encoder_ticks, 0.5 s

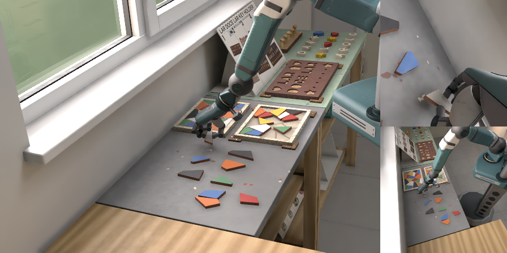R joints -45 56 100 -15 -20, 483 424 27, 19 -10 -98, 49 87 0, 8, tips 18 30 107, 18 63 108, 6 44 67. Torso joints 661. Base. Camera -1030 974 866, 85 -28 -44, -34 -94 -8
1538,2687,3187,1875,1817,8,18,30,107,18,63,108,6,44,67,661,0,0,2048

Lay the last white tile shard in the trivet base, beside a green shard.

1581,2633,3325,1792,1814,6,18,32,105,19,60,107,6,44,67,661,0,0,2048
